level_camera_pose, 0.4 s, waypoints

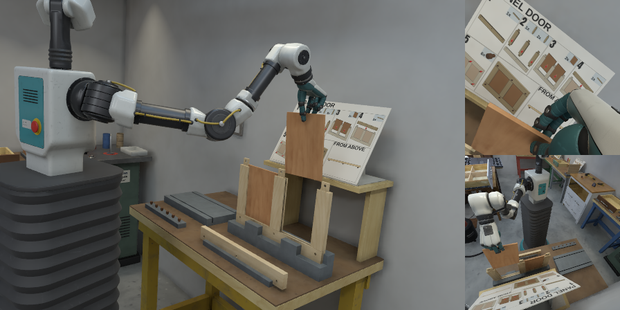R 255 100 1297, 0 100 8, 77 -5 64, 2, tips 15 37 125, 25 54 125, 6 54 125, -10 42 56, -22 42 51. Base. Camera 607, 1 19 98, 100 -8 0
R564525574500600508577495564002t500500500i500500500m500500500r500500500l500500500 B500500500

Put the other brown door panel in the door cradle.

R565527573498599510577495564000t500509497i499496499m500495498l501499501
